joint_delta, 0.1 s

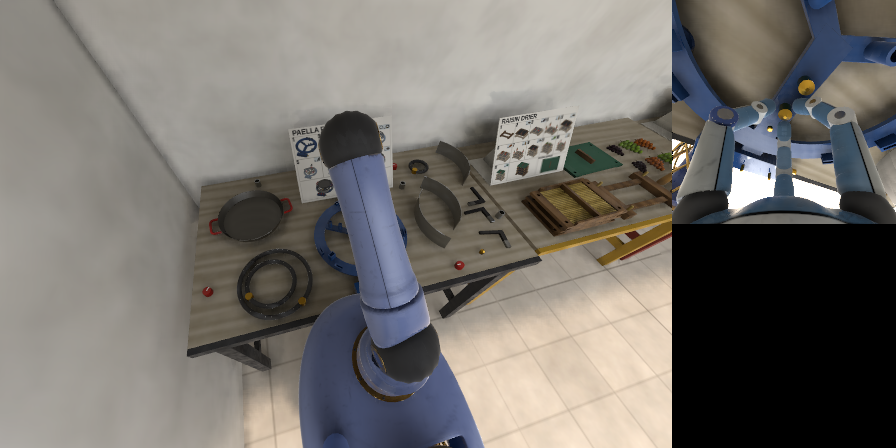R joints -11 43 -29 124 51 25 28, 418 -90 45, 0 0 -100, 5 -100 0, 24, tips 0 -20 147, 17 10 147, -17 10 146. Torso joints 593. Base. Camera 11 133 808, 57 -15 -81, -25 -97 0

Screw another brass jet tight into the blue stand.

R550482558500418473306499t500500500i500500500m501500500
